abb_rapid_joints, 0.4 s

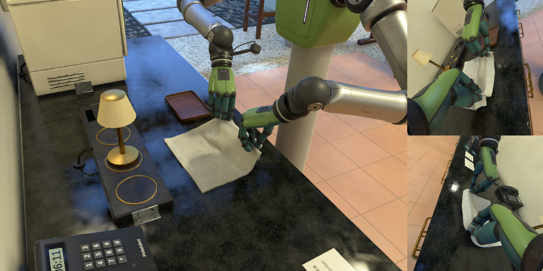R joints 71 9 -91 95 56 -50 24, 449 186 64, 2 7 -100, 37 93 7, 0, tips 16 44 122, 21 58 126, 4 55 124, -13 51 122, -28 53 109. L joints 3 56 1 109 85 -71 -41, 452 340 68, 5 -6 -100, -57 82 -8, 0, tips 17 -37 126, 22 -52 126, 5 -50 126, -13 -47 122, -28 -49 109. Camera 869 924 600, -34 -73 -59, -91 42 1
T_ROB_R: MoveAbsJ [71.2,8.5,-90.5,94.6,55.7,-49.8,24.3], vmax, fine, tool0;
T_ROB_R: g_MoveTo 0.0;
T_ROB_R: Set_thumb [16.3,43.7,121.6];
T_ROB_R: Set_index [20.8,58.3,125.6];
T_ROB_R: Set_middle [3.6,55.1,124.4];
T_ROB_R: Set_ring [-12.8,51.1,121.8];
T_ROB_R: Set_little [-27.6,53.0,109.4];
T_ROB_L: MoveAbsJ [2.9,56.2,0.6,108.5,84.9,-71.2,-40.8], vmax, fine, tool0;
T_ROB_L: g_MoveTo 0.0;
T_ROB_L: Set_thumb [17.2,-36.9,125.7];
T_ROB_L: Set_index [22.3,-51.9,126.1];
T_ROB_L: Set_middle [4.7,-49.7,125.9];
T_ROB_L: Set_ring [-12.9,-47.5,122.1];
T_ROB_L: Set_little [-27.7,-48.9,109.2];

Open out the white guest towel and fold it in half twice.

T_ROB_R: MoveAbsJ [67.0,8.6,-93.1,95.3,49.6,-47.9,26.8], vmax, fine, tool0;
T_ROB_R: Set_thumb [18.8,67.9,108.5];
T_ROB_R: Set_index [20.0,39.4,117.8];
T_ROB_R: Set_middle [4.4,47.2,120.7];
T_ROB_R: Set_ring [-12.8,51.5,121.8];
T_ROB_L: MoveAbsJ [-4.5,54.5,2.4,108.9,83.5,-67.4,-44.4], vmax, fine, tool0;
T_ROB_L: Set_thumb [19.6,-75.9,105.9];
T_ROB_L: Set_index [18.8,-31.9,116.9];
T_ROB_L: Set_middle [5.4,-39.7,119.8];
T_ROB_L: Set_ring [-12.8,-47.9,121.9];
T_ROB_L: Set_little [-27.7,-48.8,109.3];
